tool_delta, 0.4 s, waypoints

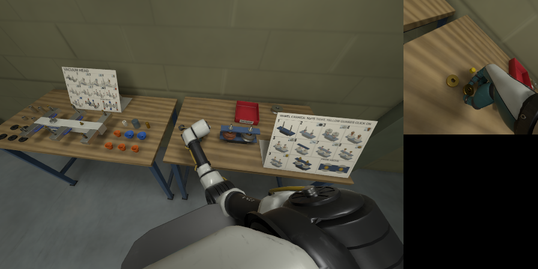R -6 672 540, 0 100 0, 11 0 99, 15, tips 14 25 124, 15 65 126, 7 45 63, -10 43 56, -22 42 50. Base. Head -22 50. Camera 692, 0 77 64, 100 0 0

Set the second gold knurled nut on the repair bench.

R501499504500500500485t500509498i502490497m500499500r500500500l501499501 B500500500
